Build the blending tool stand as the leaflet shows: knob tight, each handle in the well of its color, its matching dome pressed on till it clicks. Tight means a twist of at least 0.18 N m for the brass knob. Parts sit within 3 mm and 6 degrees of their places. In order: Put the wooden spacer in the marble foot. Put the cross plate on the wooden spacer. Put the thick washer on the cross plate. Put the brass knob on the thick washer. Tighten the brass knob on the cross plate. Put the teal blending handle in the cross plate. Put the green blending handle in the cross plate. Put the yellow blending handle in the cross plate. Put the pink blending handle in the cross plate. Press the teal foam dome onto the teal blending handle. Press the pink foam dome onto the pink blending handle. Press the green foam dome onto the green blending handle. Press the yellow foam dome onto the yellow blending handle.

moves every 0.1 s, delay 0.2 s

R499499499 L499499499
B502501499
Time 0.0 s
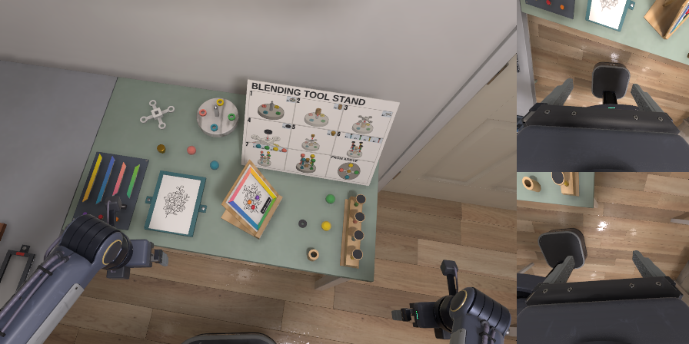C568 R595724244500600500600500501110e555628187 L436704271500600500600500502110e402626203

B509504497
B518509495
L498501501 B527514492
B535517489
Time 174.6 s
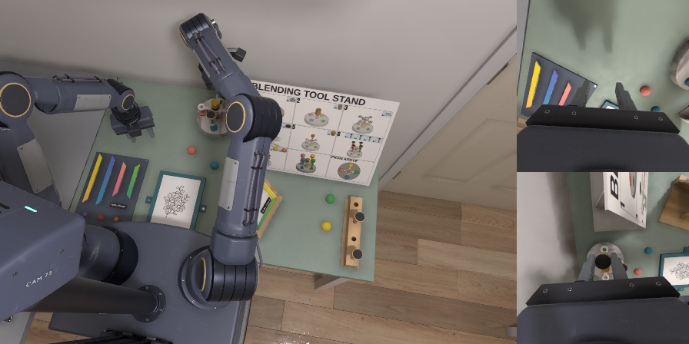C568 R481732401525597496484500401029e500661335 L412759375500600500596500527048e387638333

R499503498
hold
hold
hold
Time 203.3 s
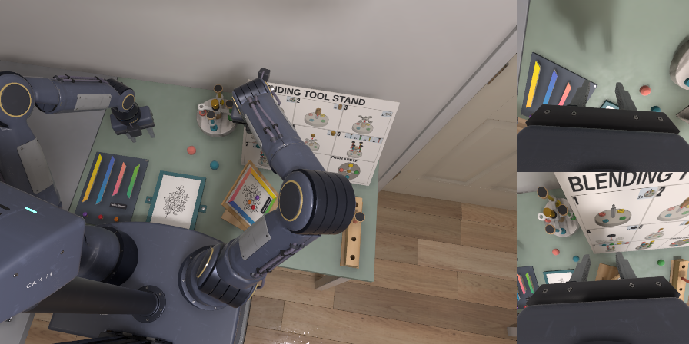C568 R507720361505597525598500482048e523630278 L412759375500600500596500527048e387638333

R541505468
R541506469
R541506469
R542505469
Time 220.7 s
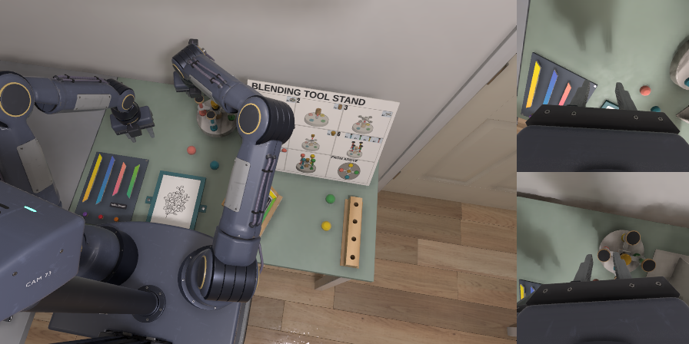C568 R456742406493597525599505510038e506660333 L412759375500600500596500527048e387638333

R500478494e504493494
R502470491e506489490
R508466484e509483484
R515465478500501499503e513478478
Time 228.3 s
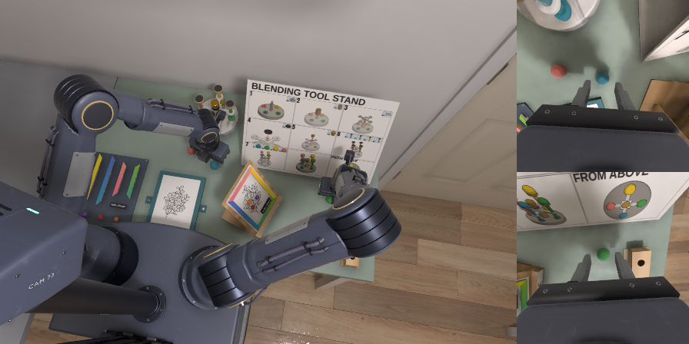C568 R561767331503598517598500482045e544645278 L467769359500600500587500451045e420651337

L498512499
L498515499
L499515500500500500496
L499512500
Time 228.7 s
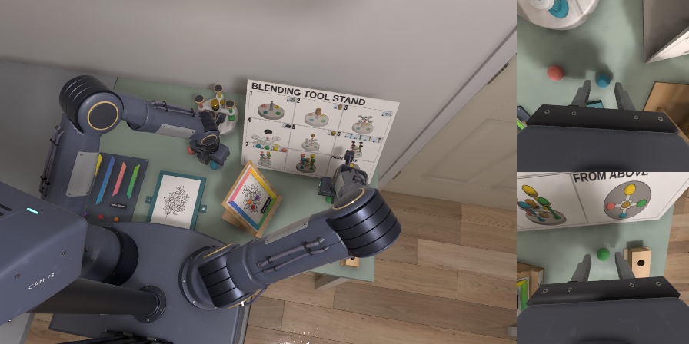C568 R561767331503598517598500482045e544645278 L466774359500600500587500451045e421653338

L499508499
L500504499
L500502499
hold
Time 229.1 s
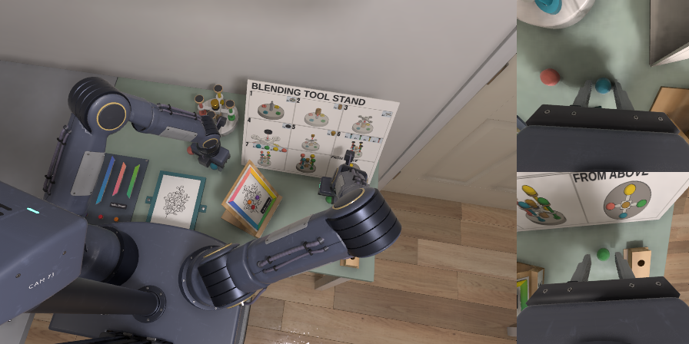C568 R561767331503598517598500482045e544645278 L466779359500600500587500451041e424656340

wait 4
L499500499500500500492
hold
hold
hold
L498499500500500500492
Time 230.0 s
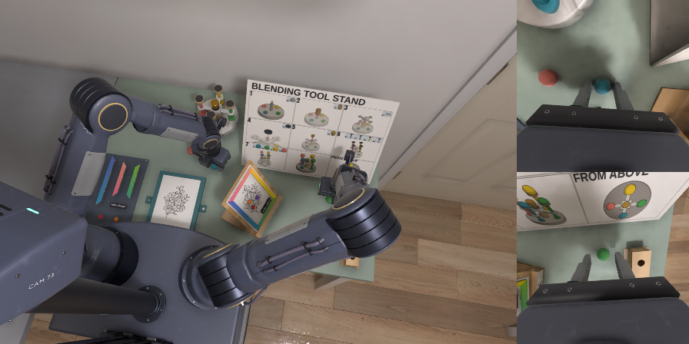C568 R561767331503598517598500482045e544645278 L466779359500600500587500451041e424656340

hold
L499499499500500499492
hold
L499500499500500500492
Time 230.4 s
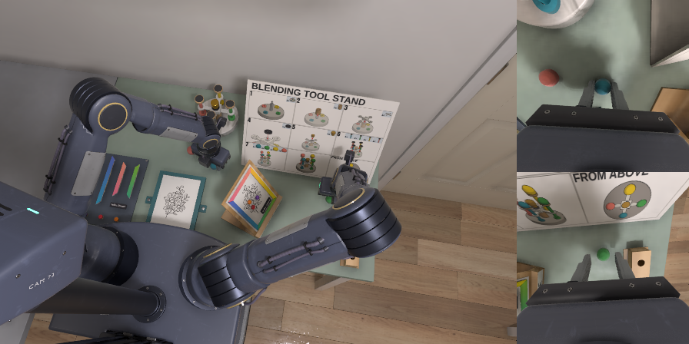C568 R561767331503598517598500482045e544645278 L466779359500600500587500451029e424656340

hold
hold
L499497500
L499494499
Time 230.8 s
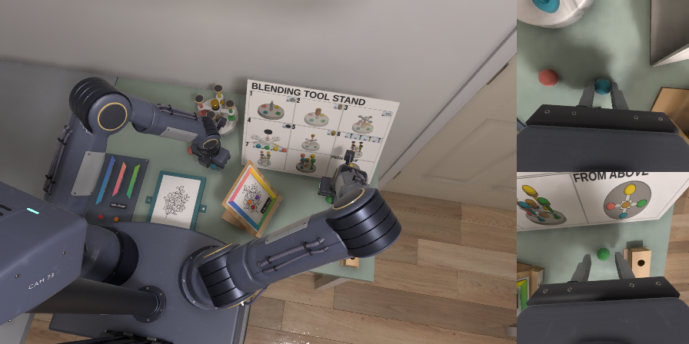C568 R561767331503598517598500482045e544645278 L466779359500600499587500451028e424656340

L499488499
L499483499
L499476500500499500500
L498471501e486486495
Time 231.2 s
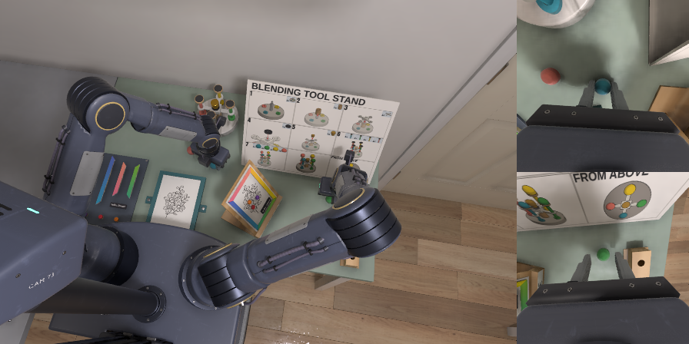C568 R561767331503598517598500482045e544645278 L466776359500600500587500452028e422654339

L498465501500498500500e483483493
L497461502500496500500
L498459502500496500500
L498457505500495500500
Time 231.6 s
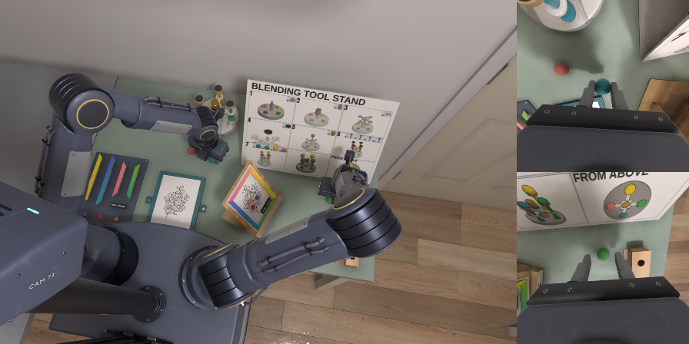C568 R561767331503598517598500482045e544645278 L466763360500600500589500454028e415646335

L498460512500495500500
L498465519500494500500
L498474527500492500500
L499482533500490500500
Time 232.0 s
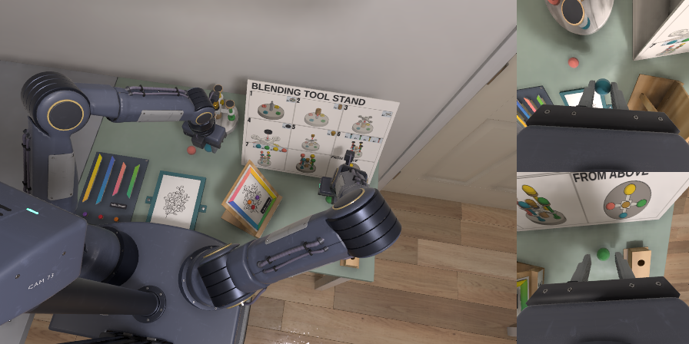C568 R561767331503598517598500482045e544646278 L465746363500600500592500460028e410641332

L498491535500490500500
L498497536500491500500
L498502534500491500500
L498505533501491500500
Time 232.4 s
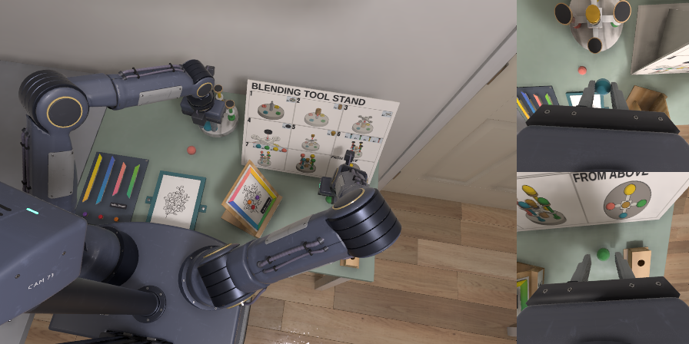C568 R561767331503598517598500482045e544646278 L465740375500600499596500472028e410643334

L498508523501495500500
L499512513
L499513506
L499512502
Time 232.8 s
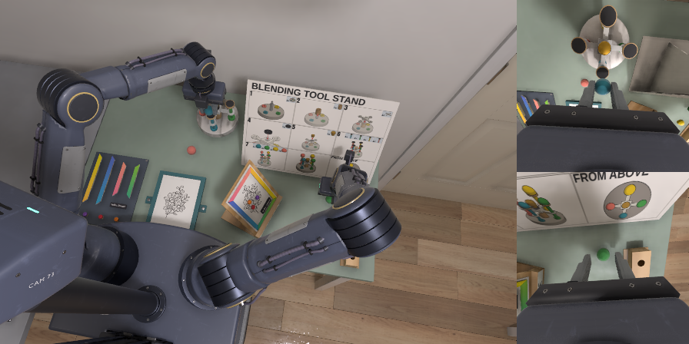C568 R561767331503598517598500482045e544645278 L465742388500600499598500482028e413650340

L499509500
L499506499
hold
hold
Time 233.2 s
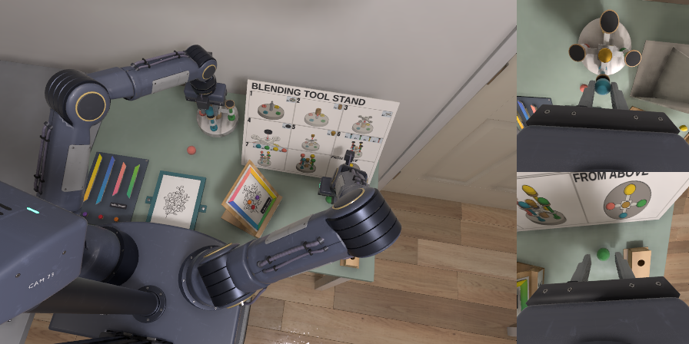C568 R561767331503598517598500482045e544645278 L465747390500600500598500482028e414653342

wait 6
L499500499
L499501499
L499503499
L499504500
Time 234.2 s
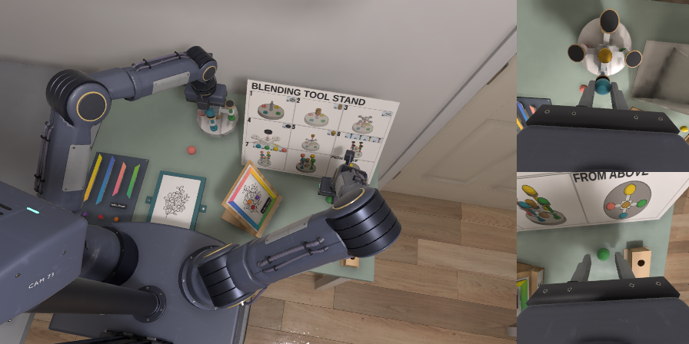C568 R561767331503598517598500482045e544645278 L465748390500600500598500482028e414653342

L499504500
L499504499
L498503499
L498503499
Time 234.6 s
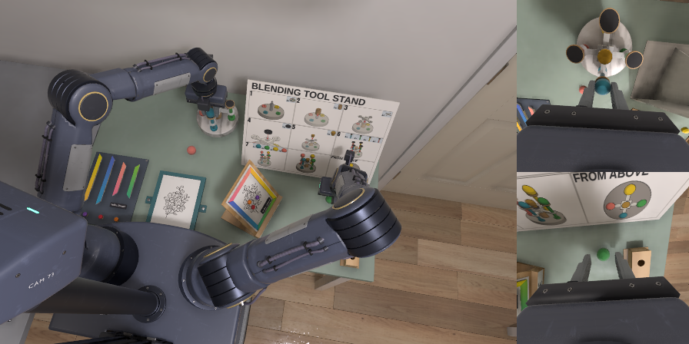C568 R561767331503598517598500482045e544645278 L466749390500600500598500482028e415654343

hold
L500501499
hold
hold
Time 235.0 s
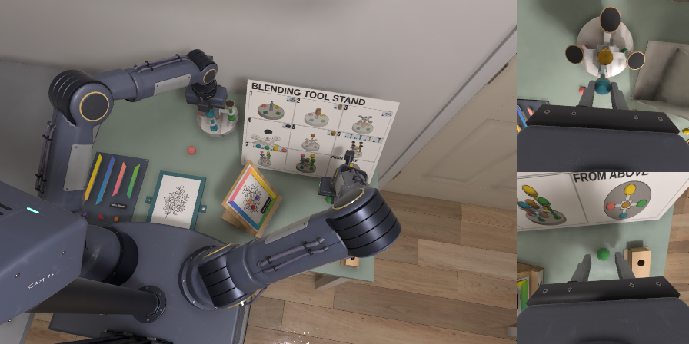C568 R561767331503598517598500482045e544645278 L465751390500600500598500482028e415654343

hold
hold
L499501498
hold
L499502499
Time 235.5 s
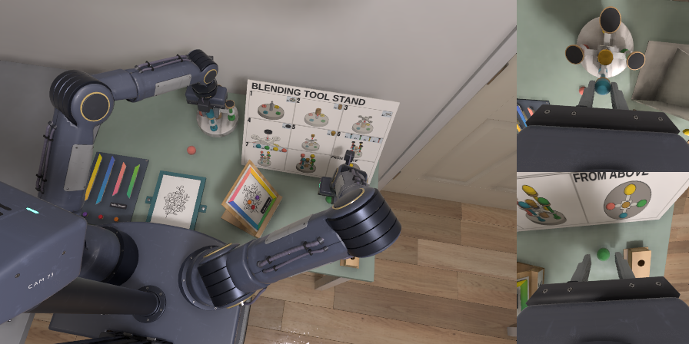C568 R561767331503598517598500482045e544645278 L465751390499600500598501482028e415654343

L499503499
L500504498
L500505498
L500506498
hold
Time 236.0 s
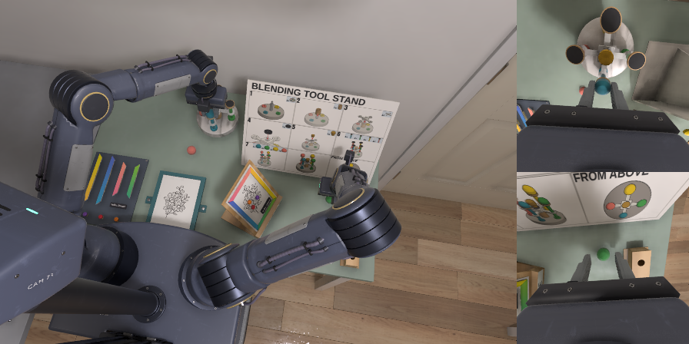C568 R561767331503598517598500482045e544645278 L465751391499600500598501482028e415654343

L500506498
hold
L499506498499499499500
hold
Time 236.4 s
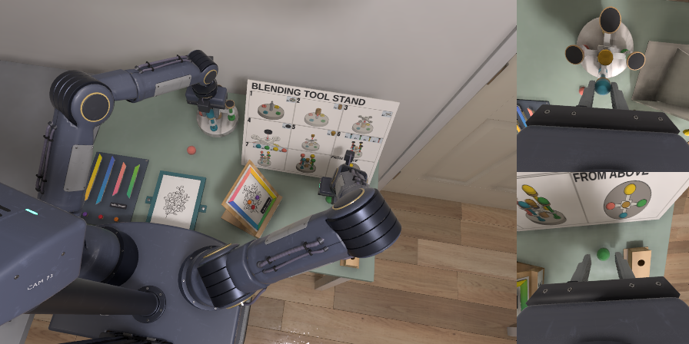C568 R561767331503598517598500482045e544646278 L465751391500600500598501482028e415654343

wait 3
L499506498
hold
L499507498
hold
L499508498
L499508497
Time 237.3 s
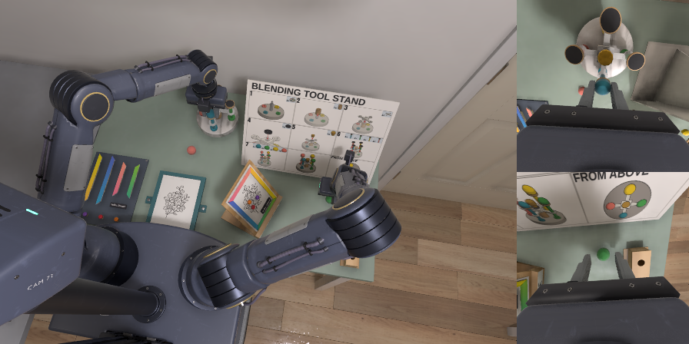C568 R561767331503598517598500482045e544646278 L466751391500600500599500483028e415655343

hold
hold
hold
L498506497
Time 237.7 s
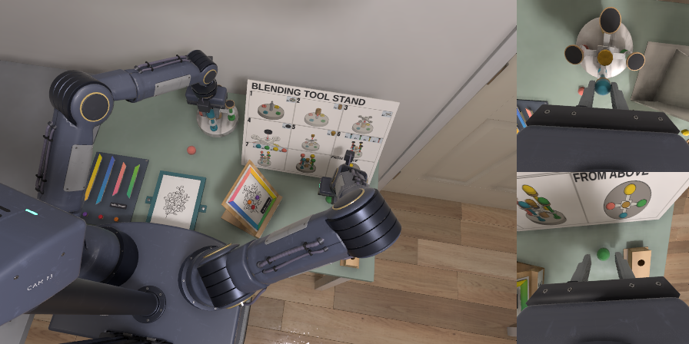C568 R561767331503598517598500482045e544646278 L466751391500600500599500483028e415654343

L498505497
L499503497
L499501498
L499499498
L499497498
L498495498
hold
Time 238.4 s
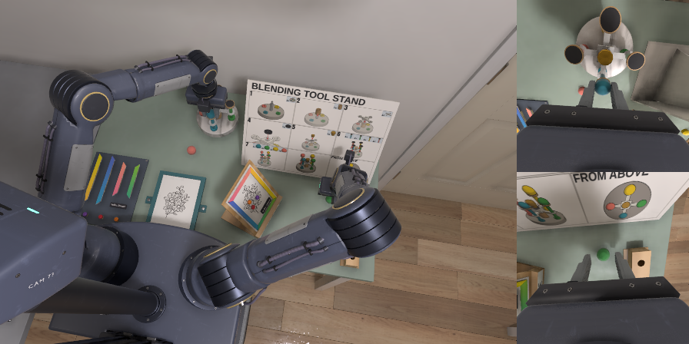C568 R561767331503598517598500482045e544646278 L466751390500600500599500483028e415654343

L499497499
R499499499
hold
L499499499
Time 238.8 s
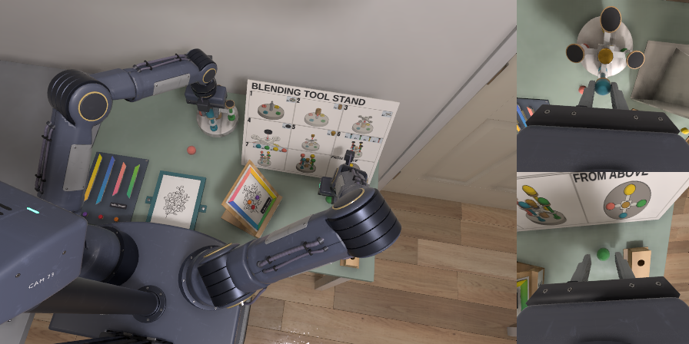C568 R561767331503598517598500482045e544645278 L465750390500600499599500483028e415654343

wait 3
L499500499
L499501499
L499502499
L499502499
L499502499
hold
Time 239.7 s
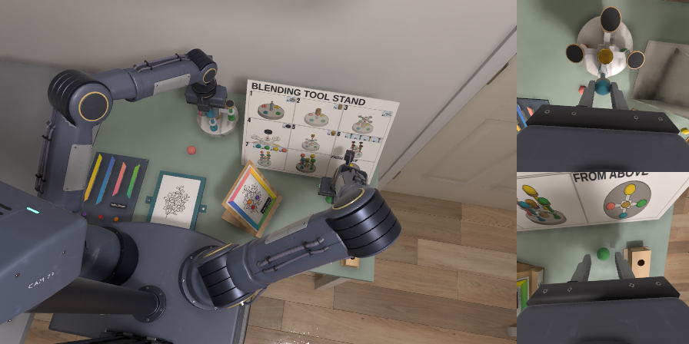C568 R561767331503598517598500482045e544645278 L465750390500600499599500483028e415654343

L499501499
hold
hold
hold
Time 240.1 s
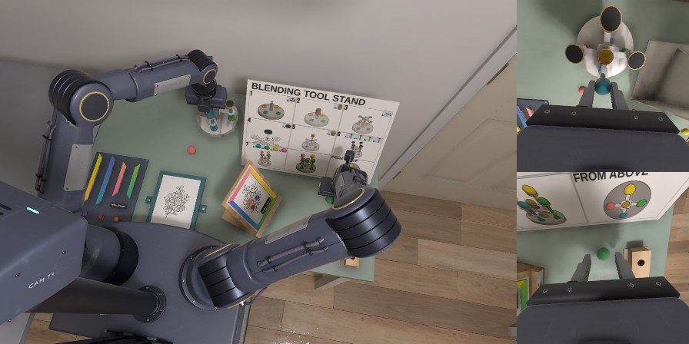C568 R561767331503598517598500482045e544645278 L465751390500600499599500483028e415654343

L499499499500500500516
hold
hold
hold
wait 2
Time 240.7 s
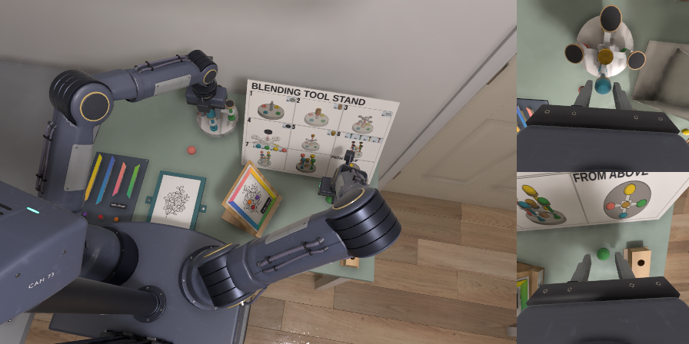C568 R561767331503598517598500482045e544645278 L465751390500600499599500483044e415654343

L499498500
L499496500
L499492500
L499488500
